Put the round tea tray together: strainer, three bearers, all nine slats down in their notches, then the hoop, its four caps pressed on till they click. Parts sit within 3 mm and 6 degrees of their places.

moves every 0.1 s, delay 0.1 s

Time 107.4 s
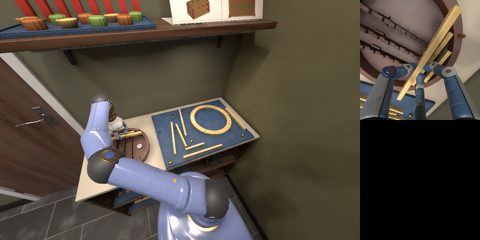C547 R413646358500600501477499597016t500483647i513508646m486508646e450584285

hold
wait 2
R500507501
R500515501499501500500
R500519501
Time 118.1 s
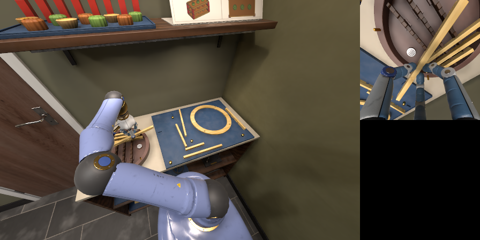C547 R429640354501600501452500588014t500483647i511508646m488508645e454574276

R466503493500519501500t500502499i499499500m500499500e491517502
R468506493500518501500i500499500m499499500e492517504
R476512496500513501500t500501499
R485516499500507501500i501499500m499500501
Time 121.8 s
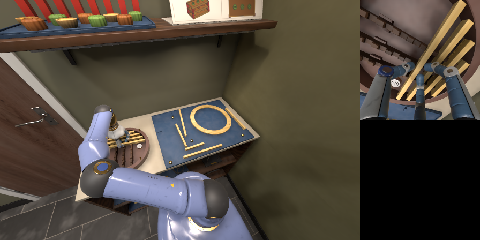C547 R415655351500600501478499598023t500478647i515510646m484510645e448587277

Rt500501500i502501501m498500501
R501498500i503501501
Ri502500501
Rm499501500
Rt500499500i501500500m499501500
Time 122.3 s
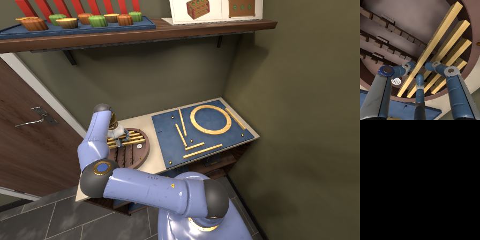C547 R415654351501600501478499598026t500479647i518511647m482511646e448587277

hold
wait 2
R506492503500497500500
R514486508500492500500
R526486514500487500500
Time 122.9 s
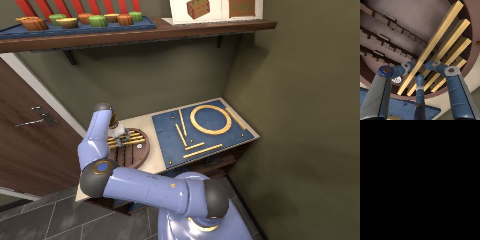C547 R417651353500600501473499596027t500478647i518511647m482511646e449585278

R534491519500483500500e506488509
R540494521500481500500e506489512
R541496522500481499500
R541497522500481499500
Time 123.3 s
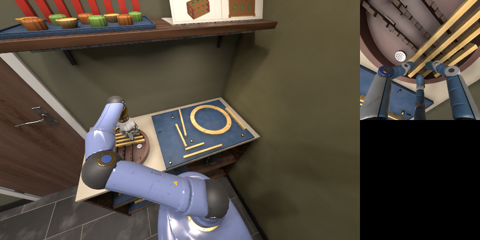C547 R433648361500600501449499586027t500478647i518511647m482511646e452579282

R541497522500481499500
R542498522500481500500e509490518
R542499522500480500500e509492520
R542500523500480499500e511493522
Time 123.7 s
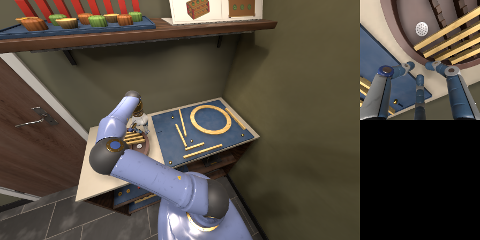C547 R450648370499600501427499569027t500478647i518511647m482511646e456574290

R542500523500481499500e512493523
R541500523500481500500e513493524
R541499523500481500500e514493524
R541500523500481500500e515494524
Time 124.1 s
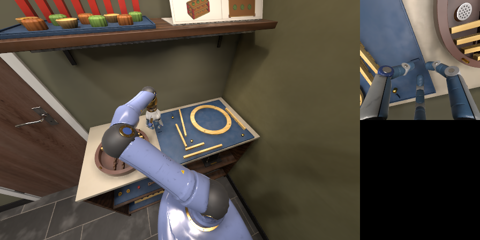C547 R467648380499600500411499546027t500478647i518511647m482511646e462571300

R541501522500481500500e517495525
R541500522501481500500e518496525
R542500522501480500500e519497525
R542500523501480499500e520498526
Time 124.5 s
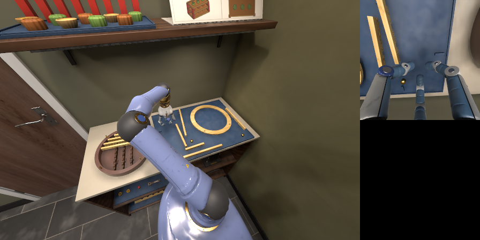C547 R484648389499600500402499520027t500478647i518511647m482511646e469569311

R542501522500481499500e521500526
R541503522500481500500e522502526
R539506521500482500500e521503525
R528512515501487500500e515505519
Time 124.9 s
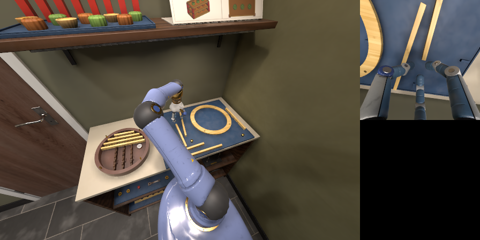C547 R501650398499600499400499492027t500478647i518511647m482511646e479570322

R516516509501493500500
R506512503
R502505501
hold
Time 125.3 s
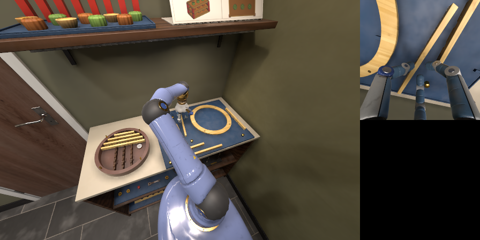C547 R505654400499600500401499486027t500478647i518511647m482511646e481572325

R499500500
hold
hold
hold
R500506501500499500500
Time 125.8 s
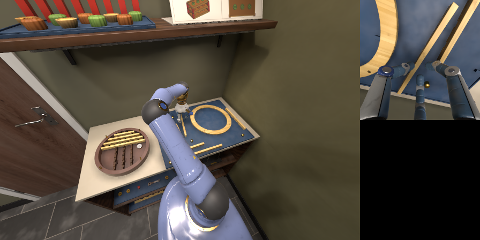C547 R505654400499600500401499486027t500478647i518511647m482511646e481572325

R501513502
R501515501
R501512500
R500507500
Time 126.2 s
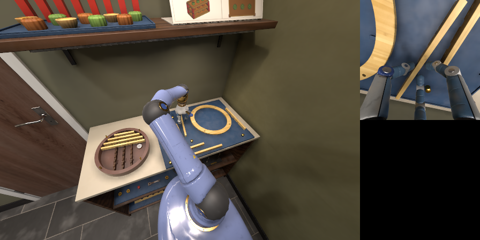C547 R505659401499600500401499485027t500478647i518511647m482511646e481574327

hold
R500501500
R500500500
hold
hold
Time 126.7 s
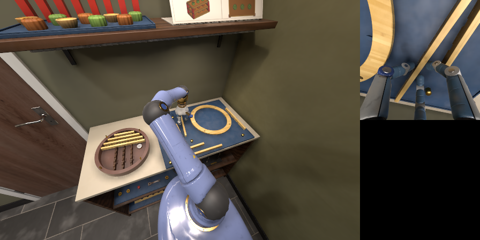C547 R505660401499600500401499485027t500478647i518511647m482511646e481574327

hold
Rt500505500i496497500m503498500
hold
Rt500501500i499499500m500499500
Rt500503498i495498498m504497498
Rt500504498i495497498m504497498
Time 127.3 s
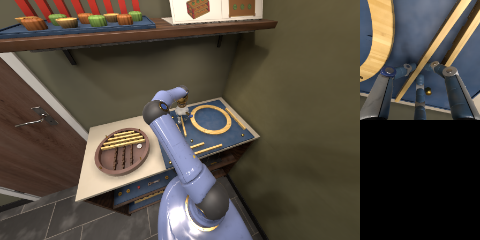C547 R505660401499600500401499485021t500481647i516509647m484509646e481574327

hold
Ri498498499
hold
Ri500499500
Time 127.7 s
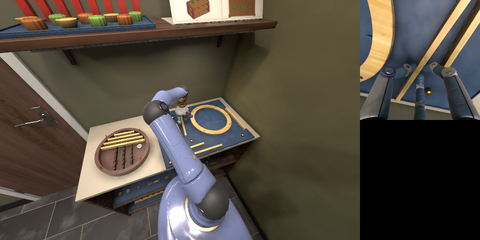C547 R505660401499600500401499485016t500483646i512508645m487508645e481574327

R500496500m501498500
R500488500
R498477498500502499500e498493493
R495466496500506499500e496489489
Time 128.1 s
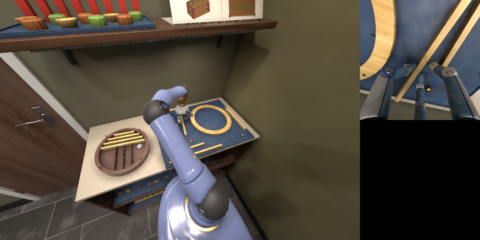C547 R505656401499600500401499486016t500483646i513508646m487508646e481572326

R486463491500510500500i500498499e493486483
R476467484500515500500e489486477
R467476478500518500500e483490472
R461483475500519500500e480493470
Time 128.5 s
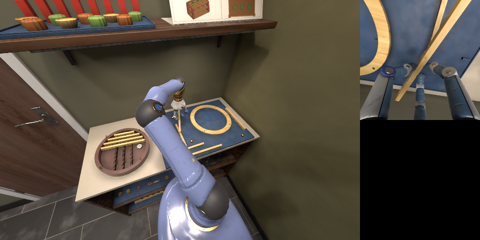C547 R496642395500600501400500506016t500483646i513508645m487508646e476567316

R459490474499519500500e480496471
R458494474499519500500e480499471
R457497473499520500500e481501471
R457498473500520501500e481503471
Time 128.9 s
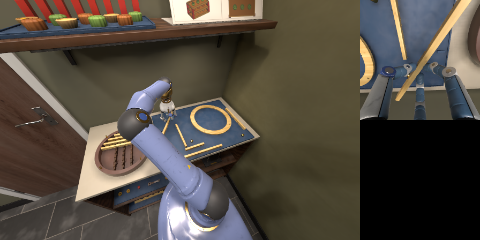C547 R479640384500600501406500533016t500483646i513508645m487508646e467566304

R458499473500519501500e483504471
R458500473499519500500e484506472
R459500474499519500500e485508474
R458500474500519500500e486508474
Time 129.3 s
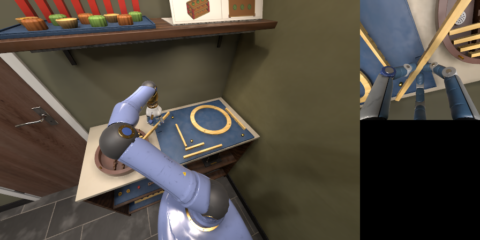C547 R461639373500600501418500558016t500483646i513508645m487508646e460569291

R458500473500519501500e488508474
R458500473500519501500e489509476
R459500473499519501500e490510477
R459500473499519500500e491510479
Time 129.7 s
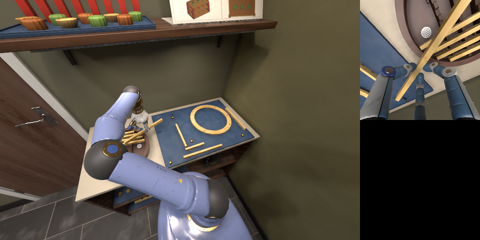C547 R444639362500600501437499578016t500483646i513508645m487508646e455572281

R459501474500519500500e491511481
R458502474500519500500e492512482
R458503474500519501500e492513485
R458505474499519501500e493513486
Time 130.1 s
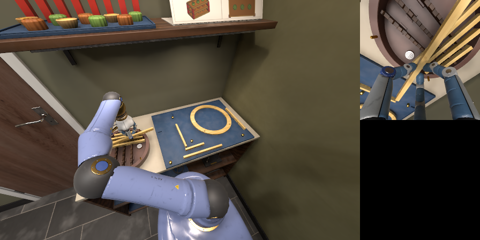C547 R426640351501600501461499592016t500483646i513508645m487508646e452578273

R466509478500516501500e493513490
R478515486500510501500
R490515493500505501500
R497508498t500504499i501498500m500497499
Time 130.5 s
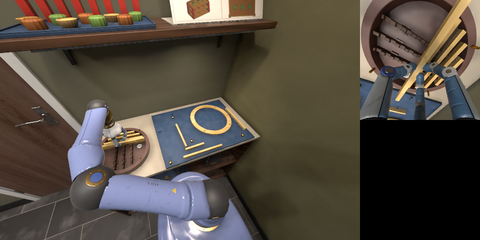C547 R416645344501600501477499597016t500483646i513508645m487508646e450582270

hold
hold
hold
hold
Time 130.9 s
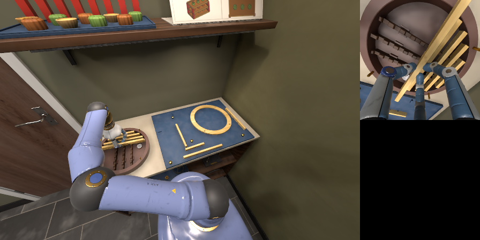C547 R416646344500600501477499597016t500483646i513508645m487508645e449582270

R501507500
R501515501
R501519501
R501518501499500499500
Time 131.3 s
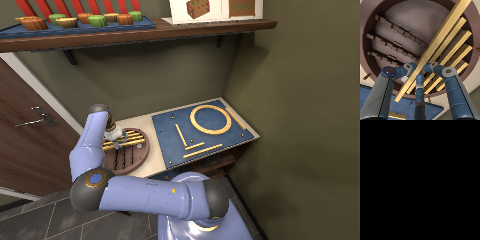C547 R416651344500600501477499597016t500483646i513508645m487508645e449584270

R501514500
R500512500500500500500e497508499
R500507500
R500504500
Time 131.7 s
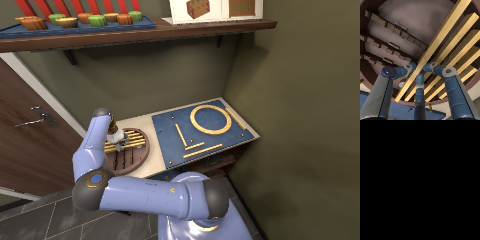C547 R416656345501600501477500597016t500483646i513508645m487508645e448587270

hold
R501501499
hold
hold
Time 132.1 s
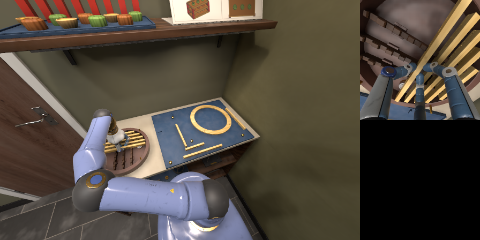C547 R416656344501600501477500597016t500484646i513508645m487508645e448587270

R500501500
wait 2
Rt500501499i500499500m500499500
Rt500499500i499500500m501500500
Ri501500500m499500500
Rt500498500i502501500m498500500
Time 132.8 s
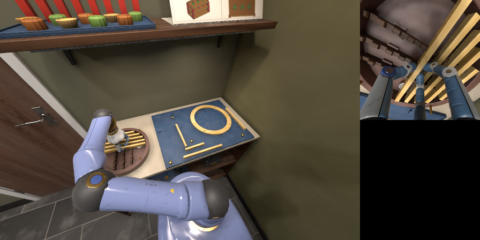C547 R416656344501600500477500597016t500483646i513509646m487509646e448587270

Rt500497501i503501500m497501500
hold
Rt500497501i503500500
Rt500496501i502500500m499500500
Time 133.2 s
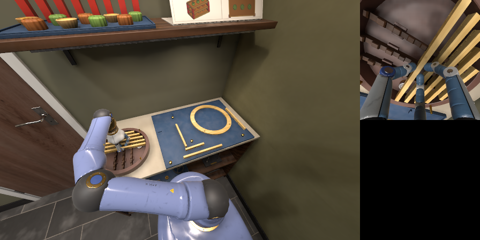C547 R416656344501600501477500597020t500482646i516510646m484510646e448587270

R500498500i501500500
R500494500t500496501
R500492500t500498500
Ri501500500m499500500
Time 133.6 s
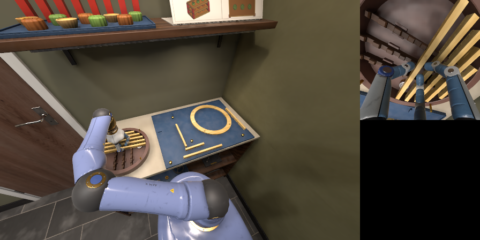C547 R416655344501600501477500597024t500478646i517510646m484510646e448586270

R500498500i501501501m498501501
hold
Ri501501501
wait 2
R508492500
R517486499
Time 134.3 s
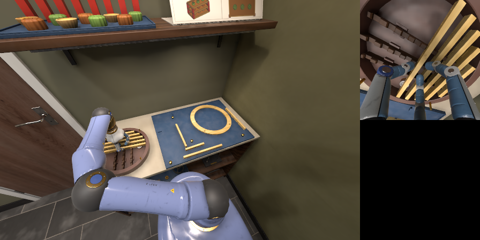C547 R417654344501600501477500597026t500478646i518511647m482510647e448585270

R533485499500499500500e506485491
R545489500e507485489
R553493500499499499500e508484490
R555495499e508484493
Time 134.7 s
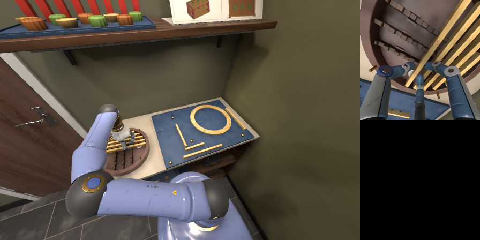C547 R431649344500600501476499597026t500478646i518511647m482510647e452578265

R556497498499499499500e508485495
R556499498499499499500e508486498
R557500499e508486502
R557501499499499498500e508487504
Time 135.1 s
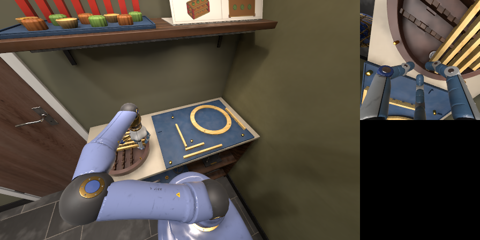C547 R454648343500600499474501597026t500478646i518511647m482510647e455572264

R557500499e508487507
R557499499499499499500e508487510
R557499499499499499500e508487513
R556500499e509487516
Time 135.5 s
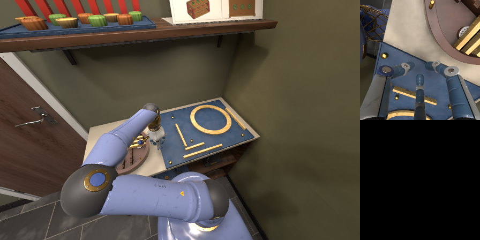C547 R477648343500600498473502596026t500478646i518511647m482510647e459566268

R557500499e510487520
R558500499499499498500e511487523
R558500499e513487527
R558500500500499499500e515487530
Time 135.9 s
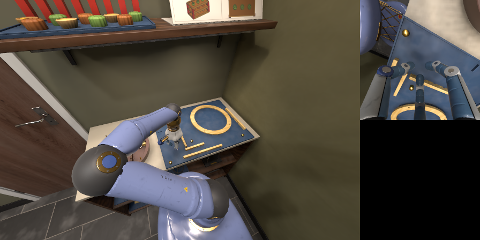C547 R500648342501600497472503596026t500478646i518511647m482510647e464559278

R558501499500499499500e518488532
R558503499499499499500e521489535
R556504499499499498500e523490536
R552506500e524492536
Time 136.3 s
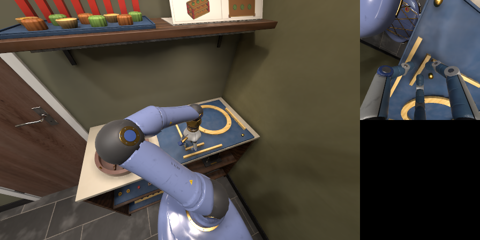C547 R524649341500600496471503595026t500478646i518511647m482510647e474554292

R537512500e519497530
R521516501500499499500e511501521
R508511501
R503504500
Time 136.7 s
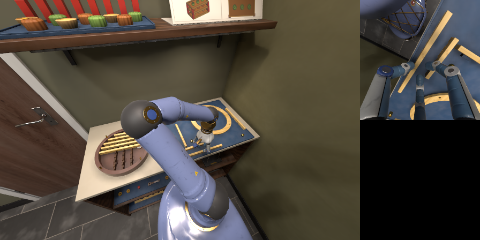C547 R537654341501600496469504595026t500478646i518511647m482510647e480553301

hold
R500500500
hold
hold
R501507500500501500500
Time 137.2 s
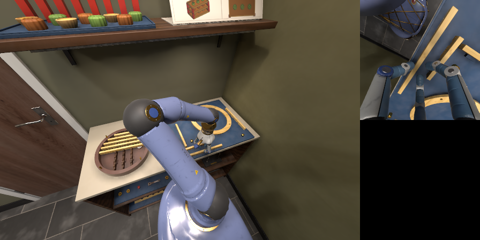C547 R537654341502600496469504595026t500478646i518511647m482510647e479553301

R502513499
R502514499
R501511499
R501506500
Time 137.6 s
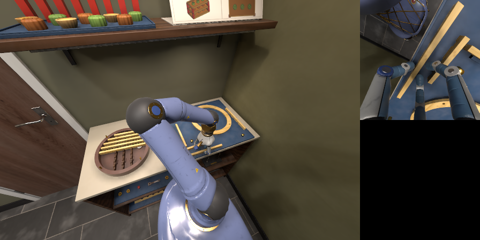C547 R538659341501600496470504595026t500478646i518511647m482510647e481554305

R500503500
hold
hold
hold
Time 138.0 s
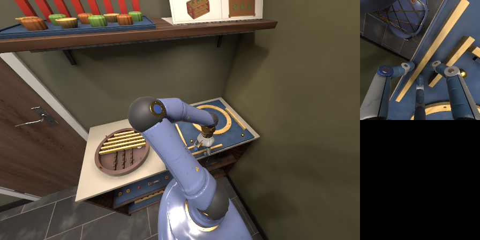C547 R538660341501600496470504595026t500478646i518511647m482510647e481554305

Rt500504501i496497500m504498500
R500500500500500499500
Rt500504500i497498500
Rt500503498i495497498m504497498
Rt500504498i495497498m505497498
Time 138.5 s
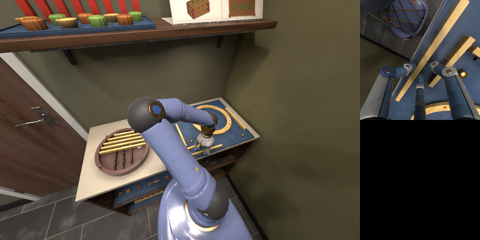C547 R538661341502600496470505595018t500482646i514509647m486509646e480555305

hold
Ri498498499m502498499
hold
hold
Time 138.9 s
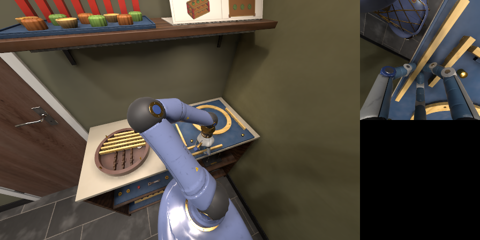C547 R538661341502600496470504595014t500483646i512508646m488508645e480555305

R500491500
R499482500e497496489
R495470500e493495480
R489463500i500497500m500497500e489495472
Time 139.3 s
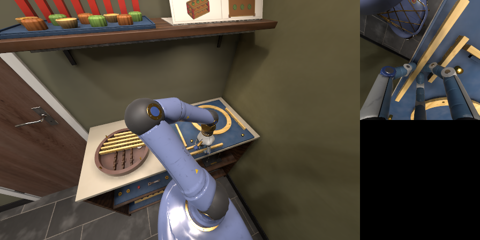C547 R537654341502600496470504595014t500483646i512508646m488508645e479553300

R474464499500501501500e482500465
R459470499500501501500
R449480499500501500500
R446487498t500502499i501498499m499499500
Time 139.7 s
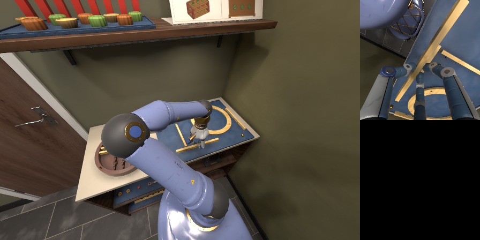C547 R522641341502600497471503596014t500482646i512507646m488507646e470555284

R444493498500501501500i501499500m498499500e479516465
R443496498m498500500e481517468
R442499498t500503499m499499500e484516471
R442500498501501502500t500504499i499498499m501498499e487515473
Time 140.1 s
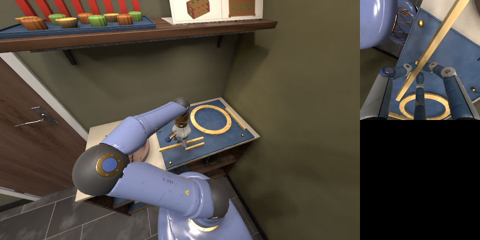C547 R499639340503600498472503596016t500482646i513507646m487508646e462562270

R442500498m502497499e489515476
R443500498e491514480
R443500498500501501500t500503499m501498500e493513483
R443501497i501499500m500498500e493513486
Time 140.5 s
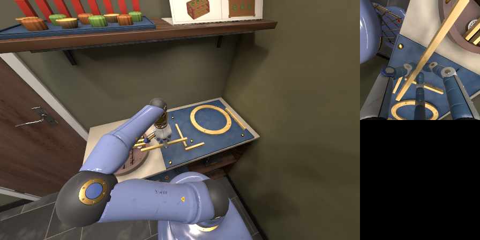C547 R475639339502600499474502596015t500482647i512507646m487507646e458568261

R444501497501501502500t500502499m499499500e493513489
R444501498e493513492
R443501498t500501499i501500500e493513496
R442501498500501501500m499499500e493513499
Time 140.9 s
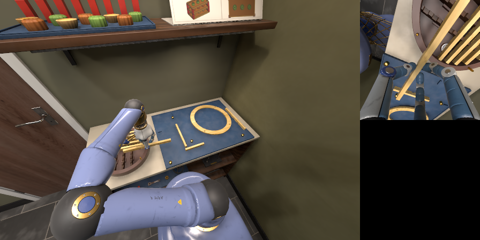C547 R452639338501600500475500597016t500482647i513508646m487508646e454574258

R444502498m500499500e493513502
R443503498501501502500t500504499i498498499m502498499e493513505
R444505498i498497499e492514508
R448508498500501502500e492514510
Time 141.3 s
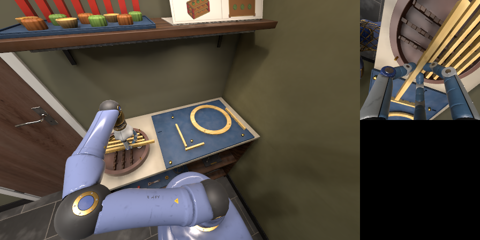C547 R429640337501600501476500597016t500482647i513508646m487508646e451580259

R463513500e493513509
R479517501t500503499i500498500m501498499
R492513500t500502499i500499500m500499500
R497506500m499499500
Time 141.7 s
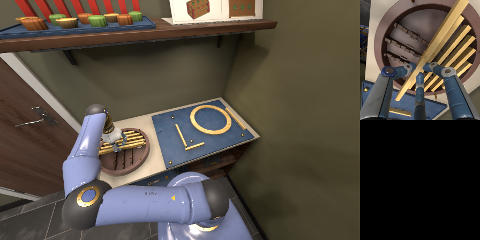C547 R418645337501600500477500597016t500482647i513508646m487508646e449585262

R500501500t500501499i500499500
Rm499500500
Ri501500500
Rt500503499i499499499m501499499
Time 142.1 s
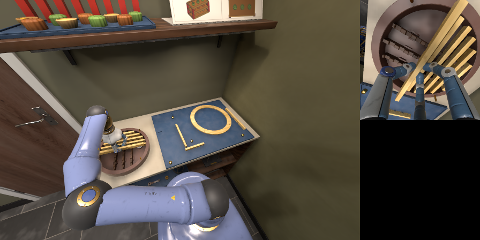C547 R418646337500600500477500597017t500482646i513508647m486508646e449585262

Rt500504499i498498499m502497499
hold
R500501500i498497499m502497499
R500507501i499498499
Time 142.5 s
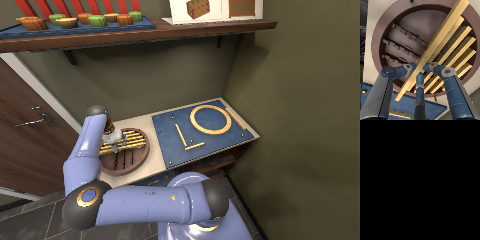C547 R418646337500600500477500597015t500482647i513508646m487507646e449585262

R499514502t500502499i500498500m500499500
R499518502501500501500i501499500
R500518501m499499500
R501515500t500502499m499500500e497509499
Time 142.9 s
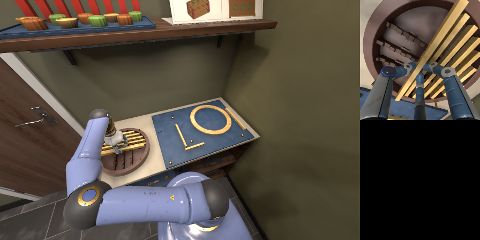C547 R418653338499600501477499597016t500482647i513508646m487508646e448587262

R501511500e497508500
R500507500t500501500
R500504500m500499500
R500502500t500503499i499499499m501498499
